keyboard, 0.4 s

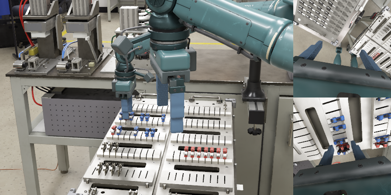R -79 593 1382, 1 100 0, -16 0 -99, 50. L 32 314 730, 0 100 0, -16 0 99, 110. Base. Camera 1432, -1 37 93, 100 2 0

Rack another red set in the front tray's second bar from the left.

R> a3 f5
